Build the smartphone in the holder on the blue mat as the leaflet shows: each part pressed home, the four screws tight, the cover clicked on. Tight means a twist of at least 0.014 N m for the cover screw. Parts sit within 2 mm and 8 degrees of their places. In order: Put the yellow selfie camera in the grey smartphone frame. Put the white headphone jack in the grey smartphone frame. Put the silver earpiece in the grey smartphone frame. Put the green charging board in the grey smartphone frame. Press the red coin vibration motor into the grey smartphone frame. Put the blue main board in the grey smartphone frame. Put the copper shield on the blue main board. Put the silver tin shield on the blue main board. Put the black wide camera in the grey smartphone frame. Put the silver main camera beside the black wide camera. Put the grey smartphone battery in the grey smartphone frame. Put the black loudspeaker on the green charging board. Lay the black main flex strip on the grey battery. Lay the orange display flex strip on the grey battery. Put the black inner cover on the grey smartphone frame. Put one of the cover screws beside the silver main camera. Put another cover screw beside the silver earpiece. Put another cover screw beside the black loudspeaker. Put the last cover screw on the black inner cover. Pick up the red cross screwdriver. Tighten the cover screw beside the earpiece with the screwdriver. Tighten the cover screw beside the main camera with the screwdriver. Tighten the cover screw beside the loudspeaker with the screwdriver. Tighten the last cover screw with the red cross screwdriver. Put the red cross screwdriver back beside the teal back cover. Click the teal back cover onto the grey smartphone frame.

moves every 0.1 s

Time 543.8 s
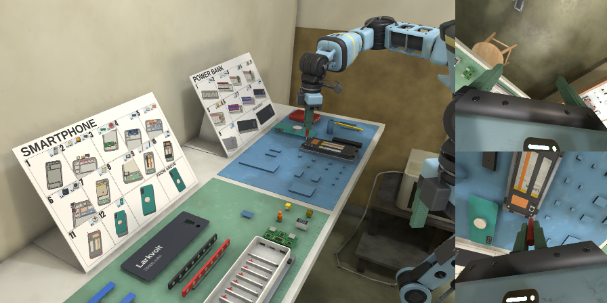C528 R568629535500600500513500401012e632558576 L578599353500600500507500400110e626558294

hold
hold
R500500500
hold
R500502500
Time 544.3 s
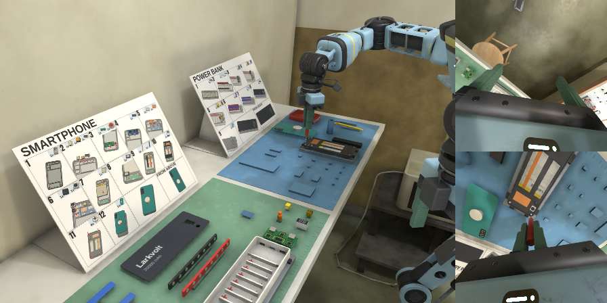C528 R568629535500600500522500402012e632558575 L578599353500600500507500400110e626558294

R501504500
R501505500
R500505500500502500500
R500504500500515500500e499499500
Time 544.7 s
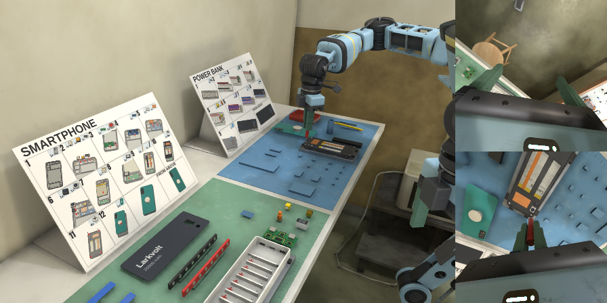C528 R568630535500600500521500402012e631558575 L578599353500600500507500400110e626558294

R500504500500529500500
R500504500500536500500
R500504500499538500500
R501504501499538500500
